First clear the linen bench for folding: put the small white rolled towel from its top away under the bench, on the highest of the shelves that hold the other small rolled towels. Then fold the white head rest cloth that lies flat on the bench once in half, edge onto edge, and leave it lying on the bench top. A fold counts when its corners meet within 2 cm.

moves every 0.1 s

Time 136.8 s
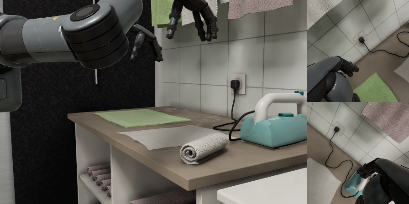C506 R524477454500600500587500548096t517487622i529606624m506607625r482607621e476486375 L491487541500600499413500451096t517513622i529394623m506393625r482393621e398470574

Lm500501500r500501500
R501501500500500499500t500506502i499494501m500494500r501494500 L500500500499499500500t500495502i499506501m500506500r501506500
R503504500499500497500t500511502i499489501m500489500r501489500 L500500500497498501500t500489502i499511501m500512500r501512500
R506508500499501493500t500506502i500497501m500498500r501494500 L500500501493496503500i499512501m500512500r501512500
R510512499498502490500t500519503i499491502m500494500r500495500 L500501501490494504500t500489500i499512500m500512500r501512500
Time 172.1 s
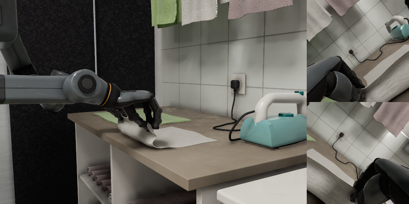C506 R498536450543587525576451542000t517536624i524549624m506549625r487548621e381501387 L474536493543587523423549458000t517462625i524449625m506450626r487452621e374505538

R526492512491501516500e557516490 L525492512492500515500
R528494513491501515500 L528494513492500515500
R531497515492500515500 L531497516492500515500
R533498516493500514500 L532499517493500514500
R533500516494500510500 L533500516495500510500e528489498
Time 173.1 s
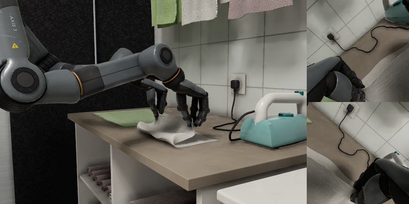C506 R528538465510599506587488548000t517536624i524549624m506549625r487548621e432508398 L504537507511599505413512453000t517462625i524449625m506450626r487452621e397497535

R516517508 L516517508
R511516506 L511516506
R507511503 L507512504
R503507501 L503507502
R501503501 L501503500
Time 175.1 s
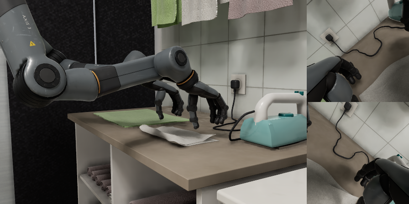C506 R538539470511599506587487548052t516512624i527581625m506581625r484581621e440506404 L514539513511599505413512453053t516488623i527419625m506419624r484419621e403494533

R495478497 L495477498e503493511
R492475495 L491475496e502492515
R489473493 L488475495
R485473489 L482474495e492504504
R482473483 L476473494e488507503
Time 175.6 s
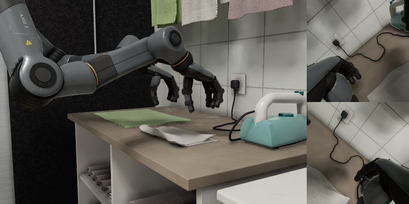C506 R533525467511599506587487548052t516512624i527581625m506581625r484581621e439506400 L509524511512599505413513453053t516488623i527419625m506419624r484419621e401492539

R479474479 L471474494e487507506
R478476478 L470476495e487506507
R483481483 L475481496e490504505
R489487489500500501500 L483487498
R495494494 L492495499
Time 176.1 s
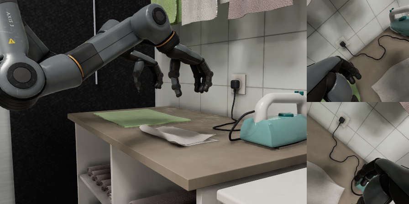C506 R523513457511599506587487548052t516512624i527581625m506581625r484581621e433506393 L495513508512599505413513453053t516488623i527419625m506419624r484419621e395495542

hold
hold
hold
R503503502501499499500 L500499500
R507506504501498498500
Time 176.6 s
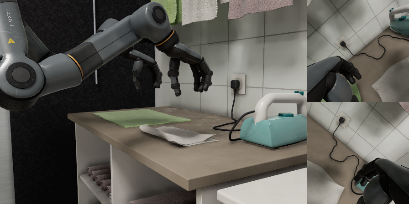C506 R523513457511599506587487548052t516512624i527581625m506581625r484581621e433506392 L494513508512599505413513453053t516488623i527419625m506419624r484419621e395495542

R513511507502497497500
R518516511503496495500
R521520513504495494500
R522522513505494493500
R523522513505494493500
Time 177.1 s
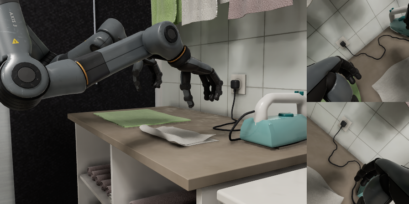C506 R534522463519597514581477554052t516512624i527581625m506581625r484581621e435506394 L495512508512599505413513453053t516488623i527419625m506419624r484419621e395495542

R524522514504495493500
R524522514504495493500
R523522513505494493500
R519521511504495494500
R515519508503497495500
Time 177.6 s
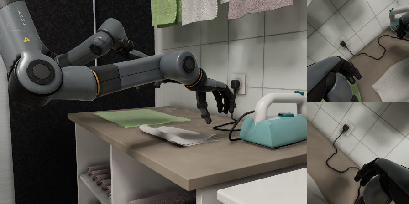C506 R546534470528593524571464560052t516512624i527581625m506581625r484581621e441505398 L495512508512599505413513453053t516488623i527419625m506419624r484419621e395495542

R509518505502498497500
R504517503
R500515501
R499513500
R500510499
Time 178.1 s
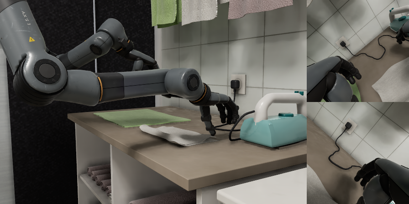C506 R549543472530592526569461560052t516512624i527581625m506581625r484581621e442505399 L495512508512599505413513453053t516488623i527419625m506419624r484419621e395495542

R500505500
R500502500
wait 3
R500500500
hold
R500501500
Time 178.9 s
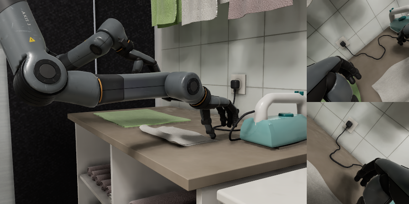C506 R549545472530592526569461560052t516512624i527581625m506581625r484581621e442505400 L495512508512599505413513453053t516488623i527419625m506419624r484419621e395495542

hold
hold
hold
R500497500
R500494500
R500489500
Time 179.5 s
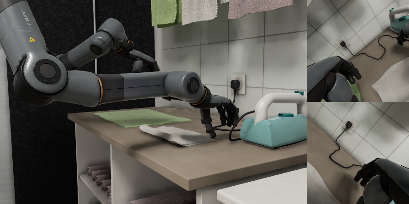C506 R549544472530592526569460560052t516512624i527581625m506581625r484581621e442505400 L495512508512599505413513453053t516488623i527419625m506419624r484419621e395495542

R499485500
R497481498
R494479496499501502500
R488477493498503504500
R481476490497504505500
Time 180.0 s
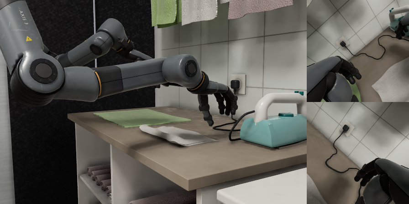C506 R546533470528593524572463559052t516512624i527581625m506581625r484581621e440505397 L495512508512599505413513453053t516488623i527419625m506419624r484419621e395495542

R476476487496506506500
R473475485495507507500
R472475484494507508500
R472475484495506508500
R474477485495506508500
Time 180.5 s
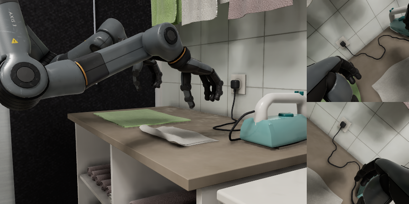C506 R531520462518597513582478553052t516512624i527581625m506581625r484581621e434506393 L495512508512599505413513453053t516488623i527419625m506419624r484419621e395495542

R477480487495505507500
R483485491496504505500
R489491494498503503500
R495496498499501502500
hold
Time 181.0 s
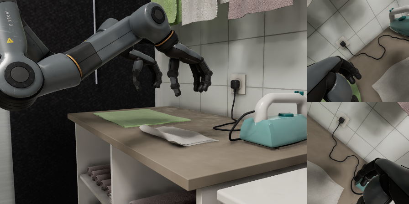C506 R523513456511599507587487548052t516512624i527581625m506581625r484581621e433506392 L495512508512599505413513453053t516488623i527419625m506419624r484419621e395495542

R500500500
hold
hold
hold
hold
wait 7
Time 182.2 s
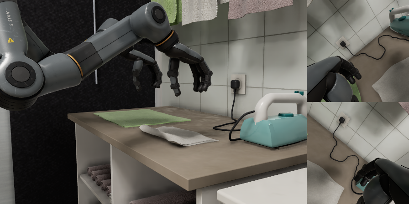C506 R523513456511599506587487548052t516512624i527581625m506581625r484581621e433506392 L495512508512599505413513453053t516488623i527419625m506419624r484419621e395495542

hold
hold
hold
hold
hold
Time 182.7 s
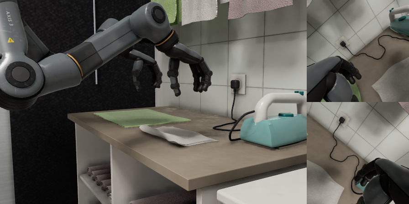C506 R523513456511599506587487548052t516512624i527581625m506581625r484581621e433506392 L495512508512599505413513453053t516488623i527419625m506419624r484419621e395495542

done
